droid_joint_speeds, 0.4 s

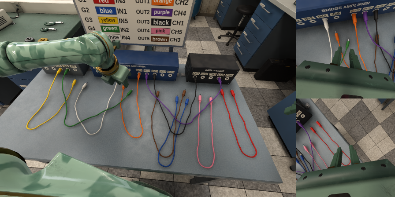R joints 121 68 -111 125 106 -94 99, 464 -320 153, 33 -8 -94, -23 -97 0, 23. L joints 80 61 -77 127 94 -97 85, 462 245 86, 34 -5 -94, -16 -99 -1, 23. Torso joints 306. Base. Head 19 53. Camera 149 24 472, 57 20 -80, 33 -94 0

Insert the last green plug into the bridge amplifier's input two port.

[0.00, 0.00, 0.00, 0.00, 0.00, 0.00, 0.00, 0.80, 0.01, -0.06, -0.02, 0.00, -0.01, -0.03, 0.05, 0.79, 0.000, -0.001, 0.000, 0.002, 0.00, 0.00]
